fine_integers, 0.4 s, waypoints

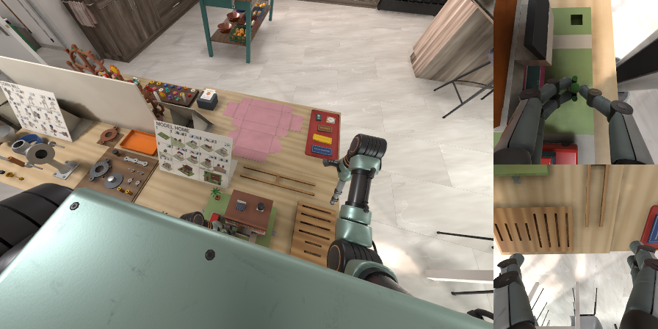R 505 -223 242, -1 0 -100, 100 4 -1, 126, tips 0 -86 139, 12 84 140, -12 85 140. L 203 129 34, 3 -54 -84, -100 3 -6, 9, tips 0 13 145, 12 -13 147, -12 -13 146. Base. Camera 117 20 887, 49 15 -86, 30 -96 0
50545,-22327,24232,-21717,-22640,46,12610,0,-8597,13877,1152,8427,14030,-1151,8527,14015,20335,12915,3380,18720,-19591,6096,933,0,1349,14533,1151,-1331,14666,-1151,-1257,14650,0,0,0

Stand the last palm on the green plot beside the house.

50549,-22339,24233,-21719,-22643,33,12610,0,-8647,13850,1152,8438,14017,-1152,8433,14007,20193,13023,5264,18721,-19593,6106,2084,0,1949,14533,1151,-1822,14658,-1152,-1857,14650,1,7,2
